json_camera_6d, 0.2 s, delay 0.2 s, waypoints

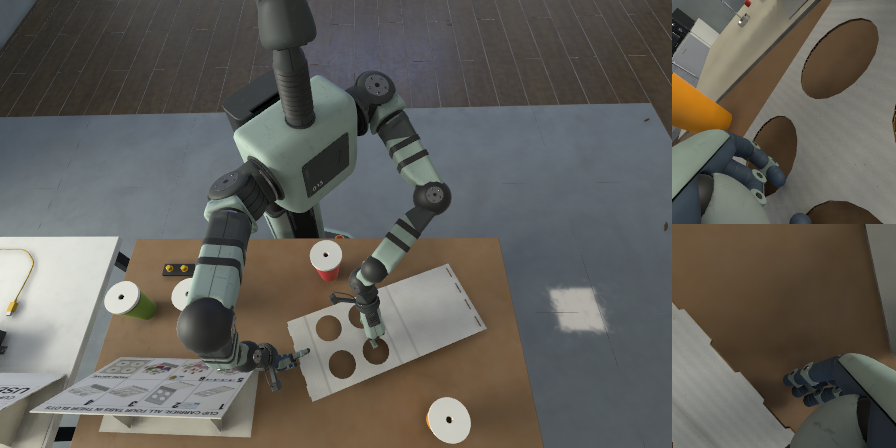R -100 369 999, 83 -4 55, -43 59 69, 81, tips 13 -10 103, 18 89 104, 3 89 105, -11 90 102. L 97 316 1048, 4 48 87, -34 -82 47, 16, tips 14 -19 91, 14 -58 92, 5 -38 52, -8 -36 47. Base. Camera 1106, -5 -48 -87
{"right": {"position": [-0.100, 0.369, 0.999], "rotation": [0.350, 0.808, -0.475, -0.428, 0.588, 0.686], "gripper": 0.081, "thumb": [0.013, -0.010, 0.103], "index": [0.018, 0.089, 0.104], "middle": [0.003, 0.089, 0.105], "ring": [-0.011, 0.090, 0.102]}, "left": {"position": [0.097, 0.316, 1.048], "rotation": [-0.938, 0.320, -0.133, -0.345, -0.815, 0.466], "gripper": 0.016, "thumb": [0.014, -0.019, 0.091], "index": [0.014, -0.058, 0.092], "middle": [0.005, -0.038, 0.052], "ring": [-0.008, -0.036, 0.047]}, "base": [0.000, 0.000, 0.000]}

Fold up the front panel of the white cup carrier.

{"right": {"position": [-0.069, 0.359, 1.001], "rotation": [0.354, 0.807, -0.473, -0.427, 0.589, 0.686], "gripper": 0.081, "thumb": [0.013, -0.010, 0.103], "index": [0.018, 0.089, 0.104], "middle": [0.003, 0.089, 0.105], "ring": [-0.011, 0.090, 0.102]}, "left": {"position": [0.098, 0.324, 1.063], "rotation": [-0.937, 0.323, -0.135, -0.347, -0.813, 0.467], "gripper": 0.017, "thumb": [0.014, -0.018, 0.091], "index": [0.015, -0.059, 0.092], "middle": [0.005, -0.038, 0.052], "ring": [-0.008, -0.035, 0.048]}, "base": [0.000, 0.000, 0.000]}
